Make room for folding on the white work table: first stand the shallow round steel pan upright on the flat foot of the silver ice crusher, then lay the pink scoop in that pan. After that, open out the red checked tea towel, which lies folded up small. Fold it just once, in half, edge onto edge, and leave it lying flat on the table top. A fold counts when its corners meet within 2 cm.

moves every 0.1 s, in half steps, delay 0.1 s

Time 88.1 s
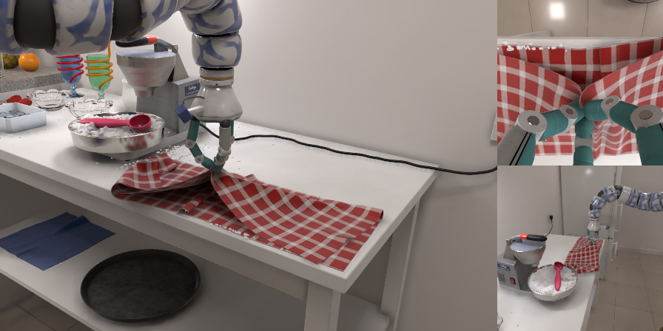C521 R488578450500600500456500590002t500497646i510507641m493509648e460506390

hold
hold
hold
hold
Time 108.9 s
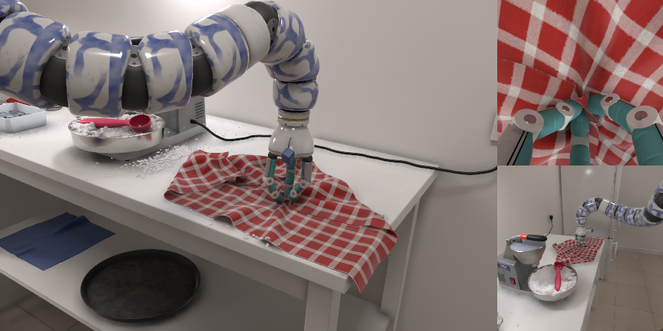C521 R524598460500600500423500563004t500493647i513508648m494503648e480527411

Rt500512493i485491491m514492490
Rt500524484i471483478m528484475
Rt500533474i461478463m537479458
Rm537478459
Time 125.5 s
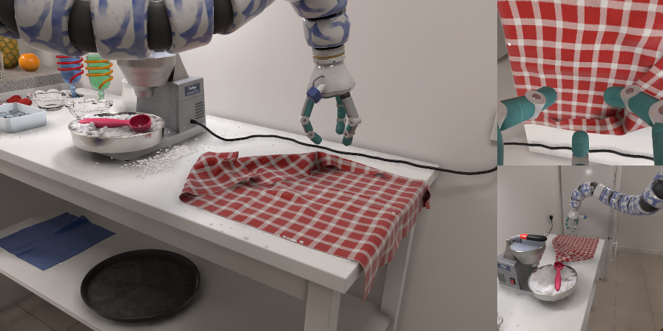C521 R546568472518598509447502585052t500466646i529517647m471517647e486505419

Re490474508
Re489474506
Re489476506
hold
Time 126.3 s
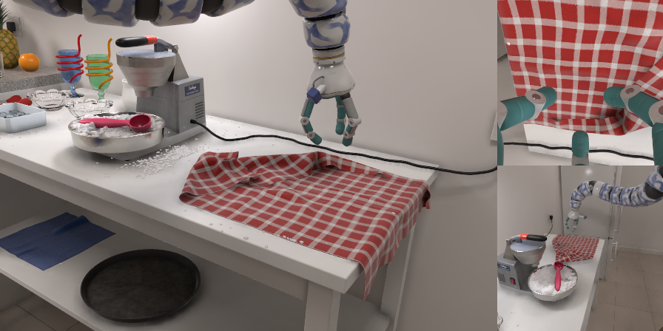C521 R546569472518598509447502585052t500466646i529517647m471517647e483499421

hold
hold
hold
hold
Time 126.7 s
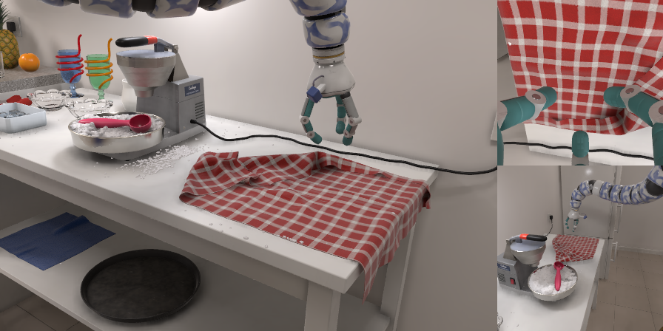C521 R546568472519598509447502585052t500466646i529517647m471517647e483497422

R473498503499500503500
R449500505499502504500
R413500507496504508500
R388502507495506510500
R367506506494508515500
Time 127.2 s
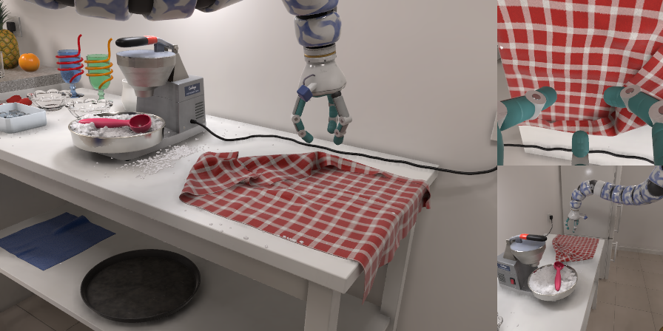C521 R538568473517598508448502585052t500466646i529517647m471517647e480498418

R357506509495508517500
R356504512495508517500
R355506510493508517500
R360504510495506517500e474506492
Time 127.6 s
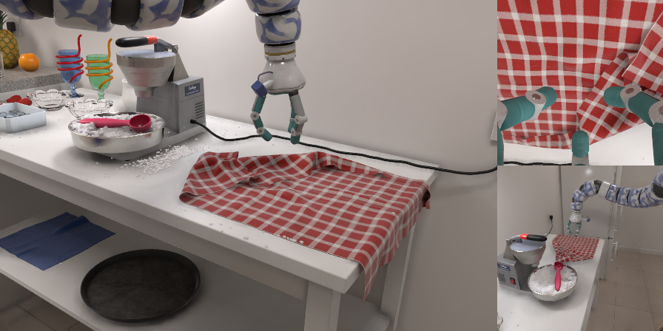C521 R516569474510599504452501588052t500466646i529517647m471517647e474502415

R367504508495506517500e478498491
R390502506494506515500e483494495
R415502504496504512500
R446502504
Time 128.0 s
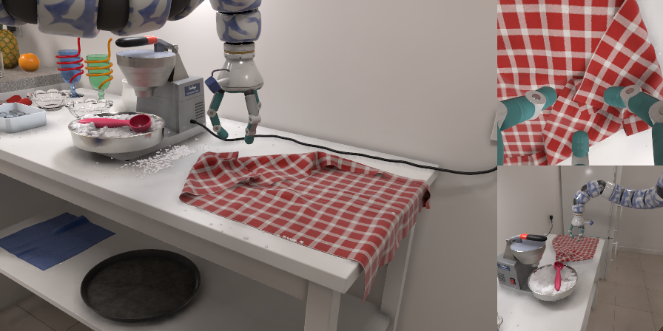C521 R496570476503600501455500589052t500466646i529517647m471517647e470501413

R471500502
hold
hold
hold
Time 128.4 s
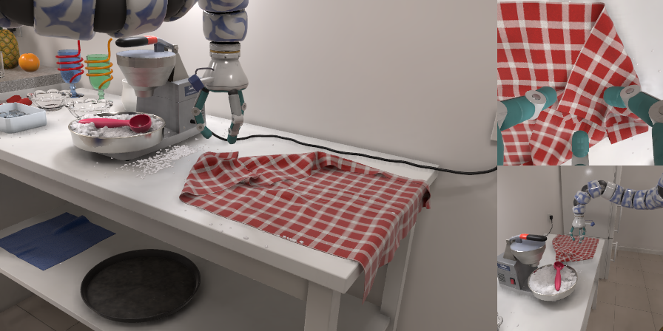C521 R491570476501600500455500589052t500466646i529517647m471517647e469502414

hold
hold
R497500497
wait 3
R499502503500494500500
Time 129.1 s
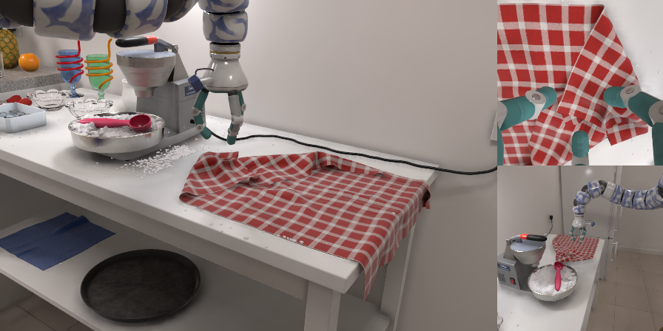C521 R491570476500600500455500589052t500466646i529517647m471517647e469502413

R501506504500484500500
R505510509500474500500
R506512511500466500500
R506514513500462500500
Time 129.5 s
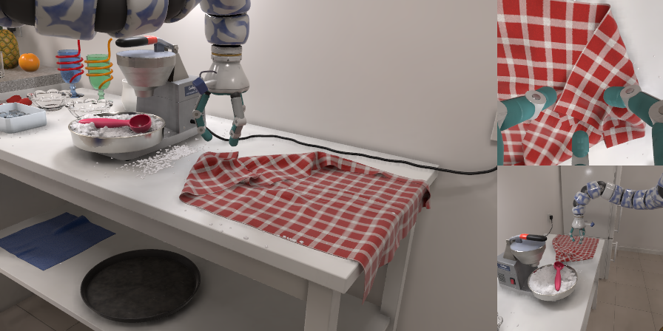C521 R492572477500600500445500584052t500466646i529517647m471517647e470502415

R507514514501460497500
R507514514501460497500
R507516514501460497500
R508516512500460500500
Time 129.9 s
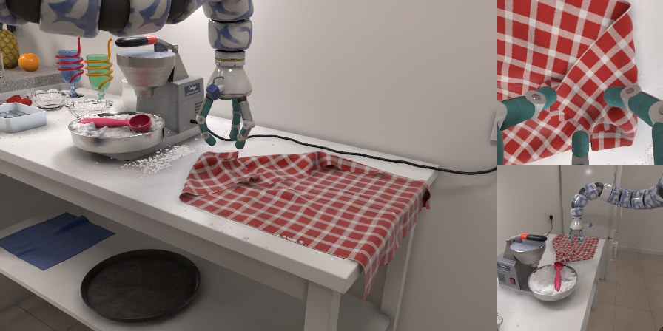C521 R493575479500600501428500569052t500466646i529517647m471517647e470503417

R508516512500460500500
R508514512500460500500
R506514513499460498500e496518518
R508514512499460498500
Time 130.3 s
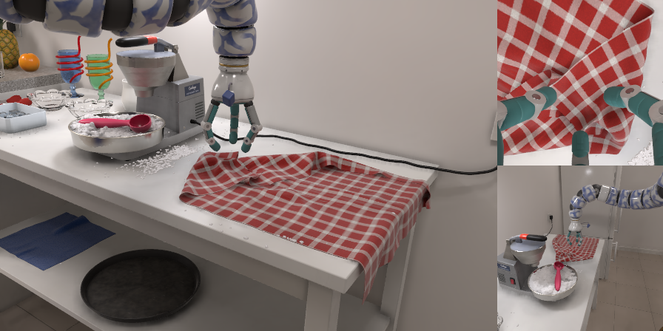C521 R495578481500600500412500548052t500466646i529517647m471517647e470504420

R509516514499460498500
R509516514500460500500
R507514514502462499500
R506510513502466499500
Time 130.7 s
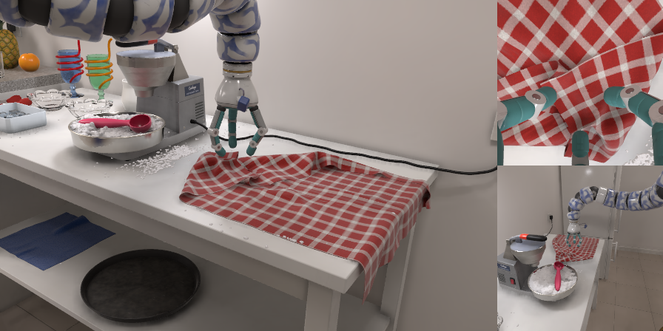C521 R497581484499600500404499528052t500466646i529517647m471517647e470506423

R503508509501474497500
R502504506499484498500
hold
hold
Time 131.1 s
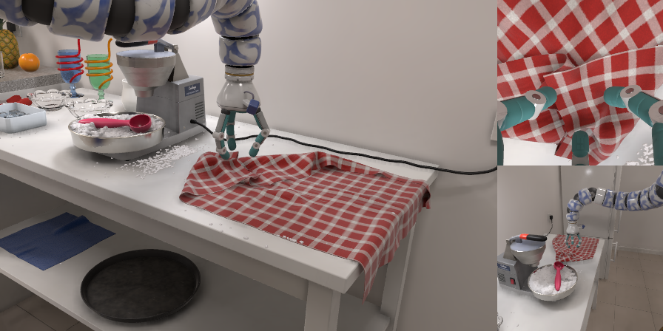C521 R498582485500600500402500519052t500466646i529517647m471517647e470506425

hold
hold
R501514502
R504532505
R506548506
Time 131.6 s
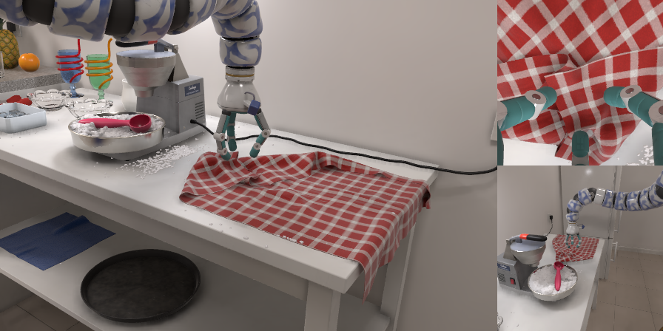C521 R498586485499600500402499519052t500466646i529517647m471517647e470507426

R504550505
R503546503
R500540500
R500534500
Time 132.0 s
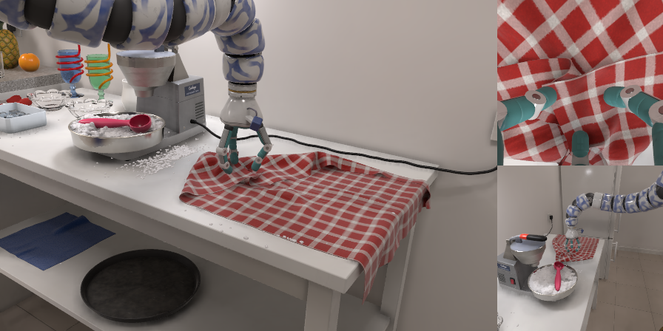C521 R499593486499600500402499519052t500466646i529517647m471517647e468512428

R498528501
R496520501
hold
R497502499
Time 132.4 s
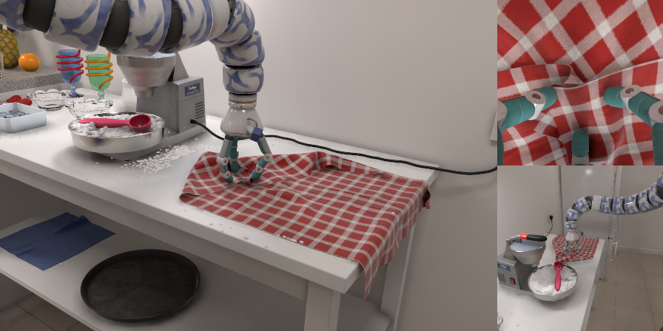C521 R499597486500600500402500519052t500466646i529517647m471517647e467514429

hold
hold
hold
Rt500504500i495497500m504497500
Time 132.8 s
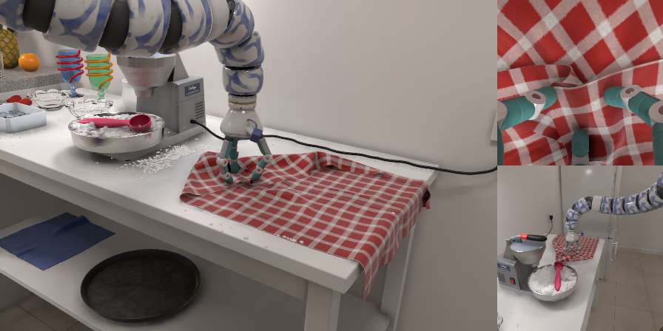C521 R499597486500600500402500519052t500466646i529517647m471517647e467514429

Rt500505500
Rt500505500i495497500m504497500
Rt500505500i495496500m505497500
Rt500505500i495497500
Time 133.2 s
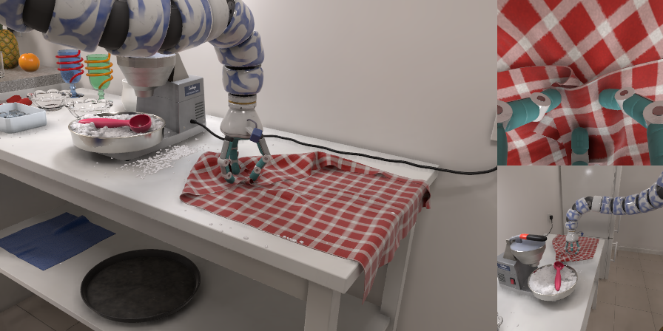C521 R499597486500600500402500519040t500472646i523514647m476514647e467514429

Rt500505500i495497500m505497500
Rt500505500i495497499m505497500
Rt500505500i495497499m505497500
Rt500505500i495497500m505497500
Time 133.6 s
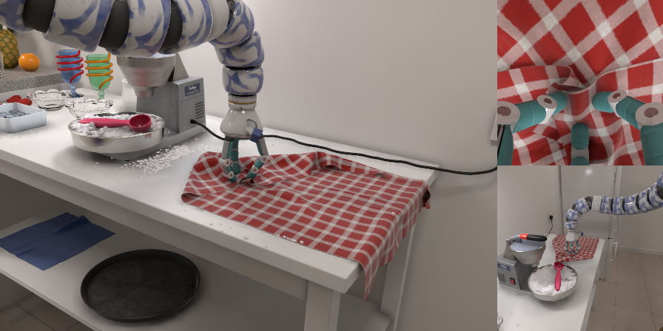C521 R499597486500600500402500519026t500479646i518510647m481511647e467514429

Rt500505500i496497500m505497500
Rt500505500i496497500m505497500
Rt500505500i495497500m505497500
Rt500505500i495497500m505497500
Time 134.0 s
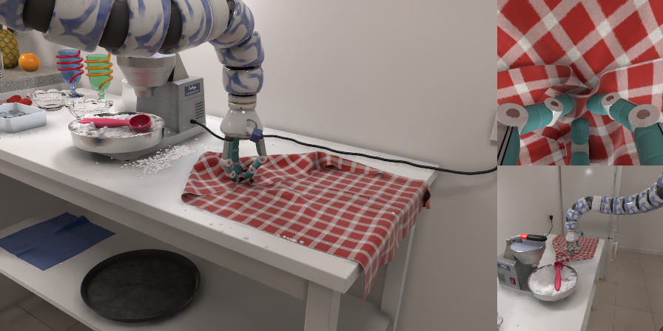C521 R499597486500600500402500519014t500485647i513507647m487507647e467514429

Rt500505500i495497500m505497500
Rt500505500i495497499m506497499
Rt500505500i495497499m506497499
Rt500506499i495497499m506497499
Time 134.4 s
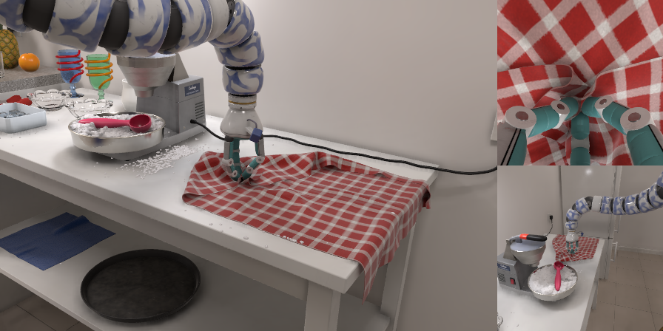C521 R499597486500600500402500519003t500490648i508505647m493505648e467514429

Rt500507499i495497499m505496499
Rt500502499i494496499m506495499
Ri494495499m507495499
Rt500505498i496496498m504496498
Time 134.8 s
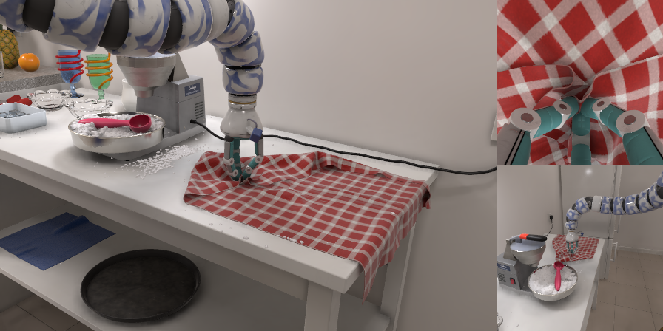C521 R499597486500600500402500519001t500489649i506504649m494504649e467514429

Rt500518492i483489488m518489487
Rt500530482i470482472m531482471
Rt500537472i461476456m540476455
hold
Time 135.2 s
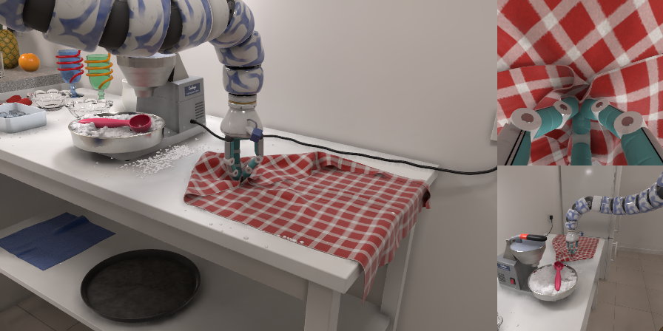C521 R499597486500600500402500519000t500491648i505505648m495504649e467514429

Ri462476457
Rm539476456
hold
hold
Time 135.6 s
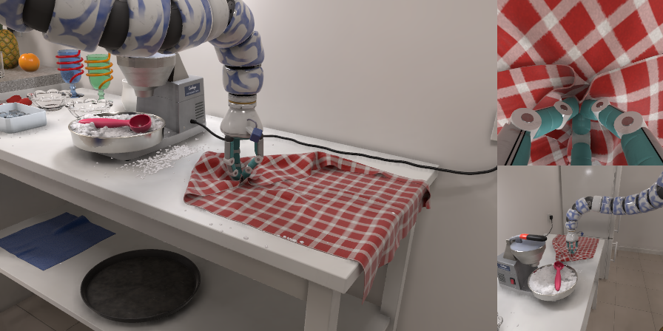C521 R499597486500600500402500519000t500491648i505505648m495504648e467514429

R496482499
R494466500
R489452499
R485444501
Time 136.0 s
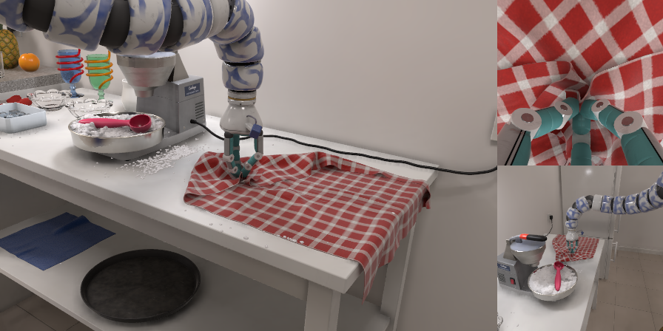C521 R499593486500600500402500519000t500491648i505505648m495504648e468512428

R477440500
R470438500501502502500
R466442499
R470452498
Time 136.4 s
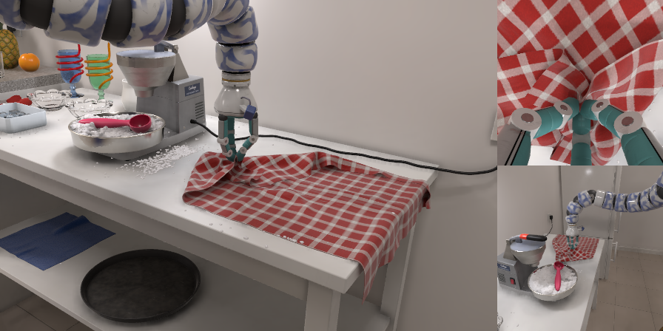C521 R495583486500600500402500519000t500491648i505505648m495504648e468508425

R478468499500502500500
hold
hold
hold
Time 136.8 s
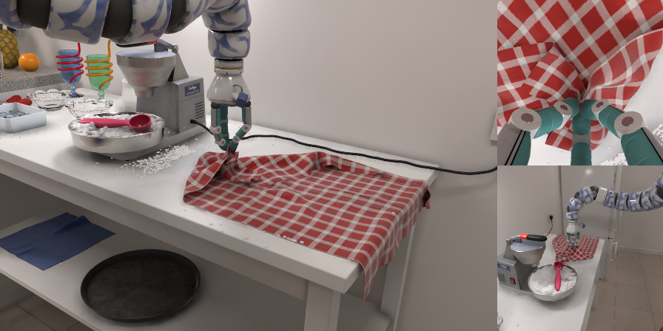C521 R492579486500600500402500520000t500491648i505505648m495504648e468506424

hold
hold
hold
hold
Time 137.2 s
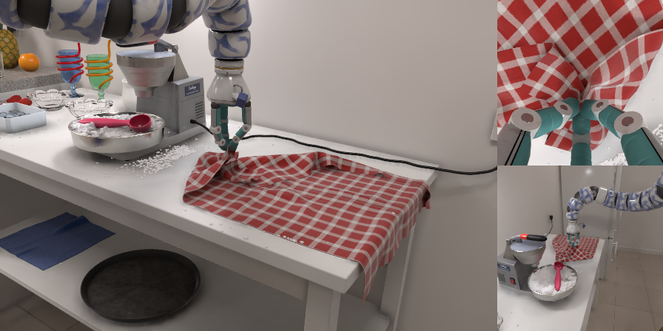C521 R492579486500600500402500520000t500491648i505505648m495504648e468506424

hold
hold
hold
hold
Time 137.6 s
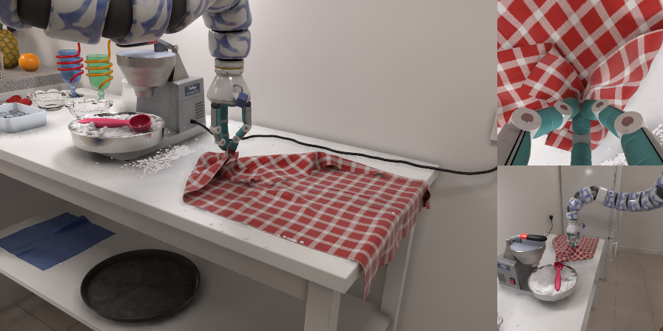C521 R492579486500600500402500520000t500491648i505505648m495504648e468506424

hold
hold
hold
hold
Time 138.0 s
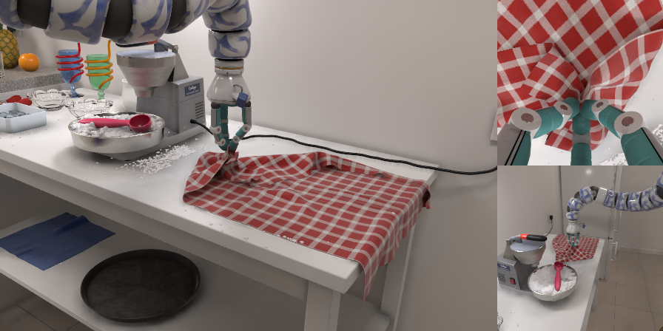C521 R492579486500600500402500520000t500491648i505505648m495504648e468506424

hold
hold
hold
hold
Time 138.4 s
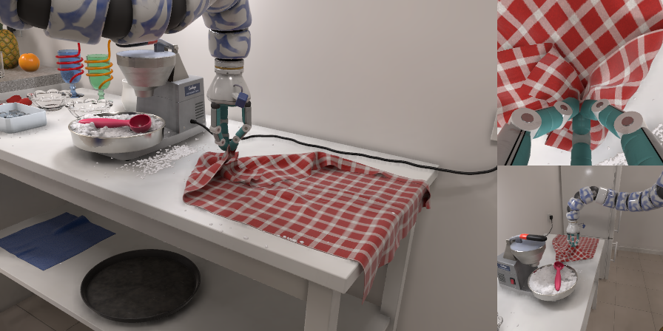C521 R492579486500600500402500520000t500491648i505505648m495504648e468506424

hold
hold
hold
hold
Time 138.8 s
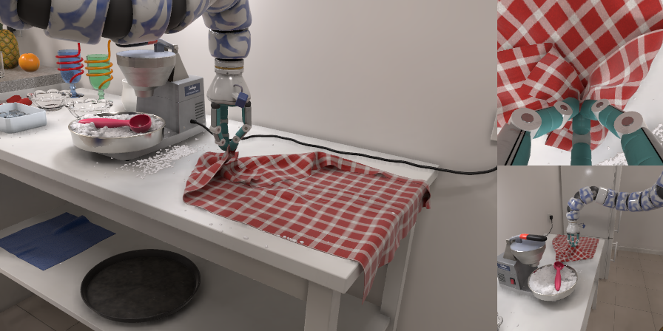C521 R492579486500600500402500520000t500491648i505505648m495504648e468506424

hold
hold
hold
hold
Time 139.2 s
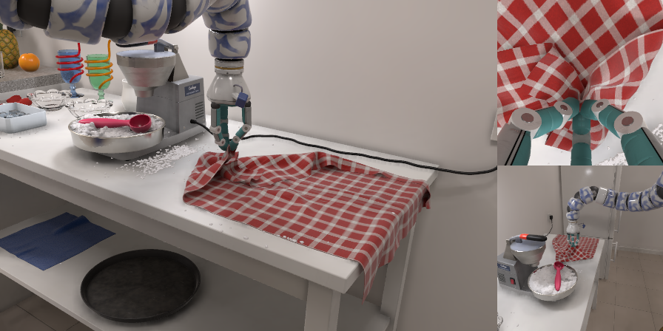C521 R492579486500600500402500520000t500491648i505505648m495504648e468506424

hold
hold
hold
hold
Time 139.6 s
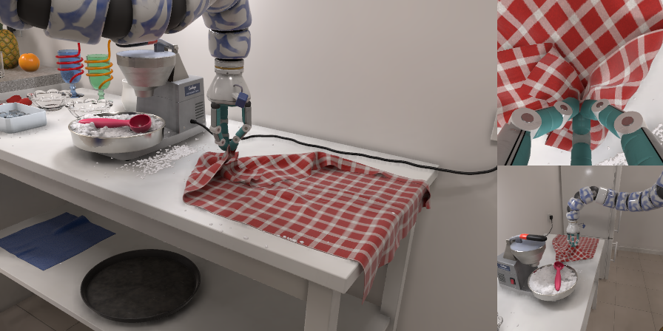C521 R492579486500600500402500520000t500491648i505505648m495504648e468506424

hold
hold
hold
hold
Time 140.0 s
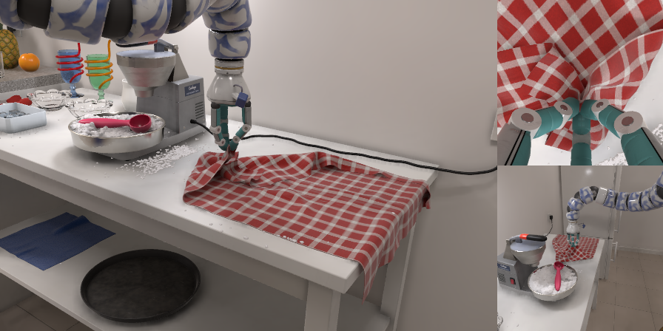C521 R492579486500600500402500520000t500491648i505505648m495504648e468506424

hold
hold
hold
hold
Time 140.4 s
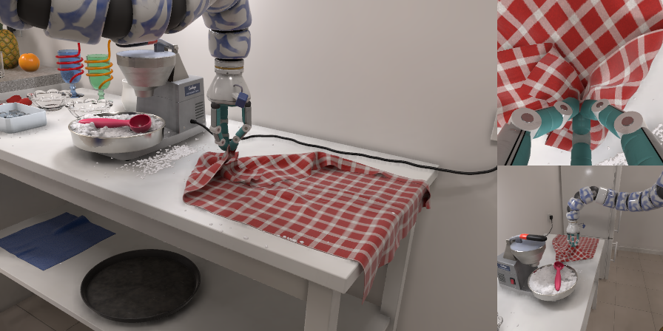C521 R492579486500600500402500520000t500491648i505505648m495504648e468506424

hold
hold
hold
hold
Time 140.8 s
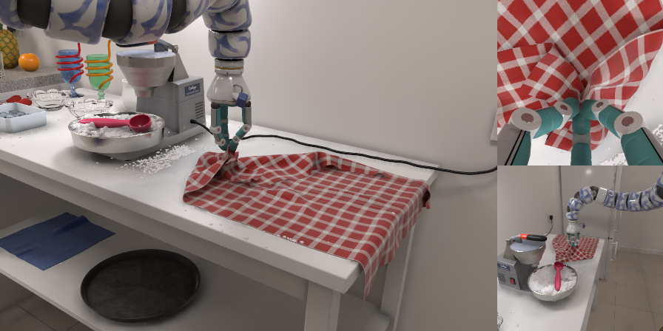C521 R492579486500600500402500520000t500491648i505505648m495504648e468506424

hold
hold
hold
hold
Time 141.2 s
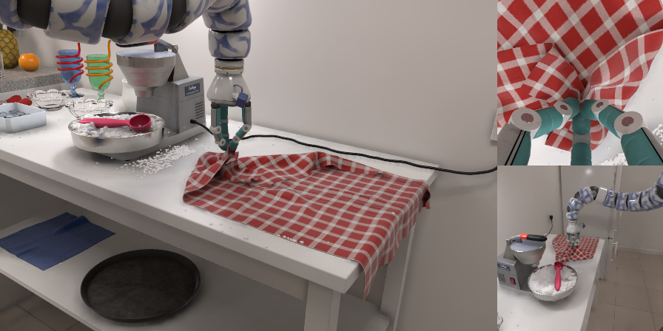C521 R492579486500600500402500520000t500491648i505505648m495504648e468506424

hold
hold
hold
hold
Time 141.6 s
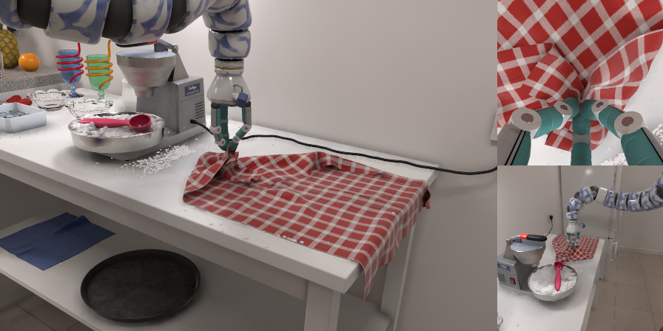C521 R492579486500600500402500520000t500491648i505505648m495504648e468506424

hold
hold
hold
hold
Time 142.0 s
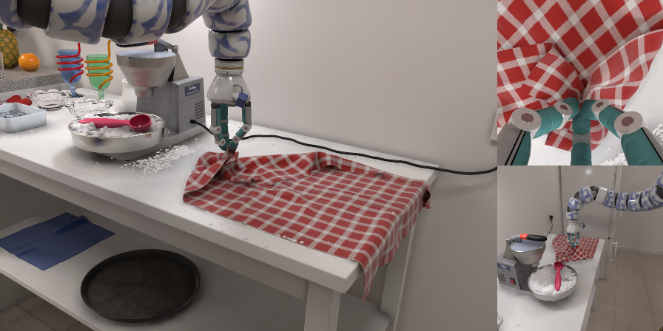C521 R492579486500600500402500520000t500491648i505505648m495504648e468506424

hold
hold
hold
hold
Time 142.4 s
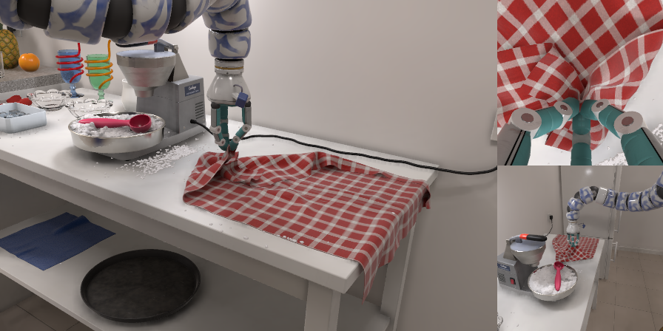C521 R492579486500600500402500520000t500491648i505505648m495504648e468506424

hold
hold
hold
hold
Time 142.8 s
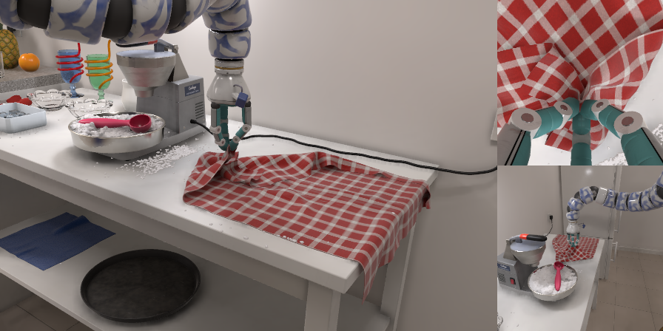C521 R492579486500600500402500520000t500491648i505505648m495504648e468506424

hold
hold
hold
hold
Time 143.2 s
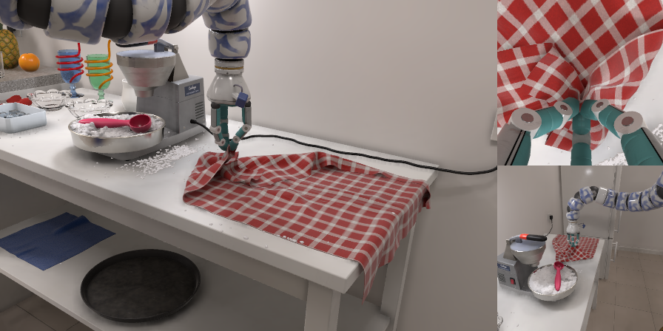C521 R492579486500600500402500520000t500491648i505505648m495504648e468506424

hold
hold
hold
hold
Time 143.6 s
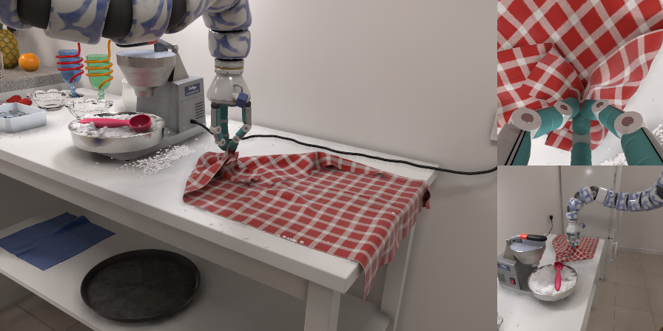C521 R492579486500600500402500520000t500491648i505505648m495504648e468506424

hold
hold
hold
hold
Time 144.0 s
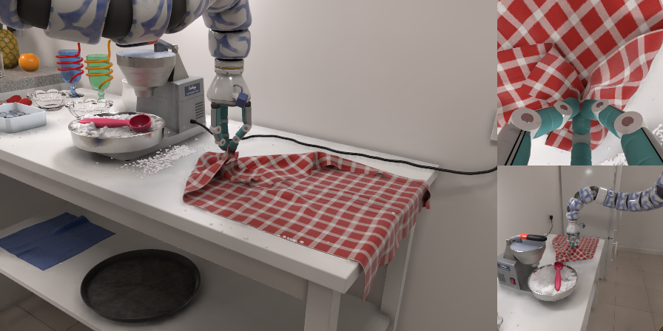C521 R492579486500600500402500520000t500491648i505505648m495504648e468506424

hold
hold
hold
hold
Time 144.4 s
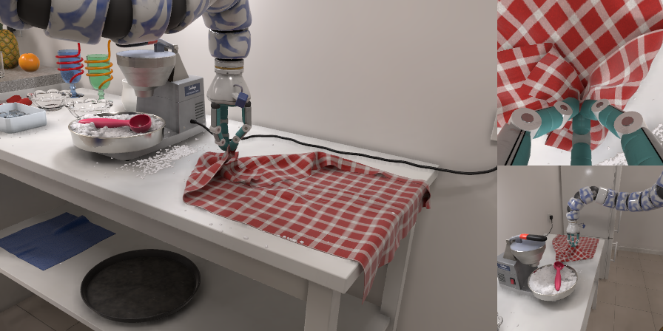C521 R492579486500600500402500520000t500491648i505505648m495504648e468506424

hold
hold
hold
hold
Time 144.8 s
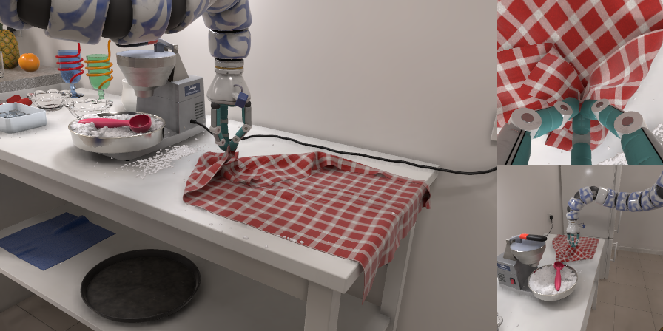C521 R492579486500600500402500520000t500491648i505505648m495504648e468506424

hold
hold
R483496500501494496500
R466494501504488492500e486496479
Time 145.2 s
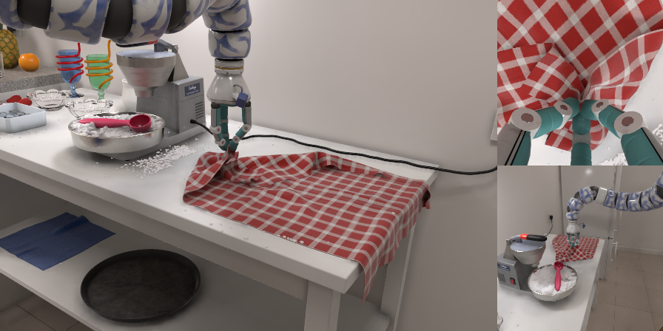C521 R492579486500600500402500520000t500491648i505505648m495504648e468506424

R448492501506480485500e476494468
R432492500507474483500e467498461
R418492501508472480500e453514461
R410490504508472480500e445522462
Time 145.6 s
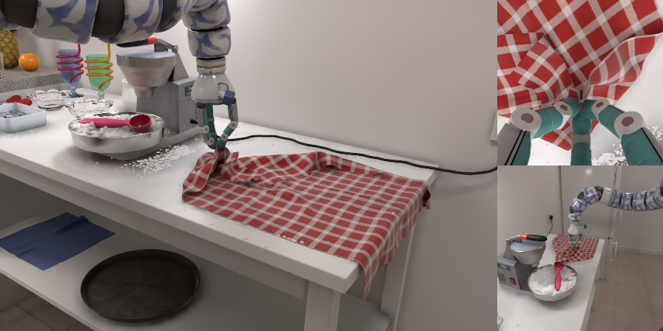C521 R483578486510599504401509507000t500491648i505505648m495504648e463506418

R403490502509474478500
R399490503509474476500
R399494503508476474500e439510470
R397500502508476474500e428526474
